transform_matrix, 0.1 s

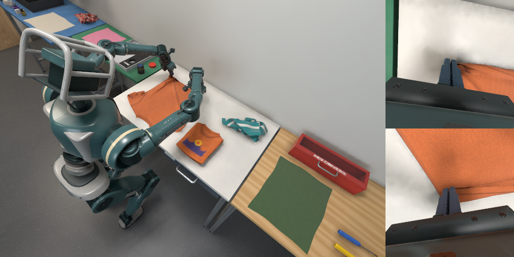R 641 -111 822, 14 0 -99, 5 100 1, 2. L 682 148 845, 38 -3 -93, -8 -100 0, 2. Base. Camera -128 -610 1690, 51 33 -80, 63 -77 9
right matrix: -0.988 0.048 0.144 0.641 0.050 0.999 0.005 -0.111 -0.144 0.012 -0.990 0.822; gripper: 0.002
left matrix: 0.923 -0.084 0.376 0.682 -0.076 -0.996 -0.034 0.148 0.378 0.003 -0.926 0.845; gripper: 0.002
base: 0.000 0.000 0.000

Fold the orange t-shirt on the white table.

right matrix: -0.977 0.140 0.160 0.643 0.142 0.990 0.001 -0.112 -0.158 0.024 -0.987 0.827; gripper: 0.001
left matrix: 0.925 -0.076 0.371 0.682 -0.068 -0.997 -0.036 0.148 0.373 0.008 -0.928 0.848; gripper: 0.001
